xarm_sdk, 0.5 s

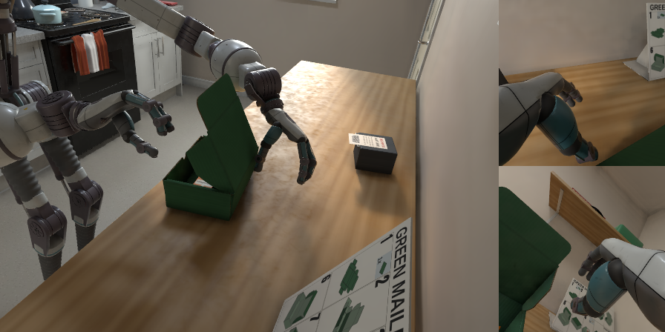R 677 -227 1062, 88 -9 -46, 46 6 88, 50, tips 21 23 153, 30 93 155, 6 93 155. L 894 3 915, 0 -50 -86, -100 1 -1, 100, tips 21 2 153, 30 -118 155, 6 -118 155. Base. Camera 1087 -781 1416, -29 80 -52, 92 38 7
right.set_servo_cartesian([676.7, -226.8, 1062.0, 117.4, 5.6, 86.8])
right.set_gripper_position(359)
right.move_thumb(21.2, 22.6, 153.3)
right.move_index(29.7, 93.2, 154.7)
right.move_middle(5.7, 93.1, 154.7)
left.set_servo_cartesian([893.7, 2.7, 914.9, -179.7, -30.2, -90.8])
left.set_gripper_position(712)
left.move_thumb(21.0, 1.9, 153.0)
left.move_index(29.8, -118.4, 154.7)
left.move_middle(5.8, -117.9, 154.6)
base.move(0.0, 0.0, 0.0)

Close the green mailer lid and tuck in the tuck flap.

right.set_servo_cartesian([718.1, -210.0, 1106.9, 127.8, 7.5, 87.9])
right.set_gripper_position(362)
right.move_thumb(21.1, 22.0, 153.3)
right.move_index(29.7, 93.1, 154.7)
left.set_servo_cartesian([887.5, -0.9, 911.1, -179.6, -30.2, -90.8])
left.move_thumb(21.0, 1.8, 153.0)
left.move_index(29.9, -118.6, 154.6)
left.move_middle(5.8, -118.7, 154.6)
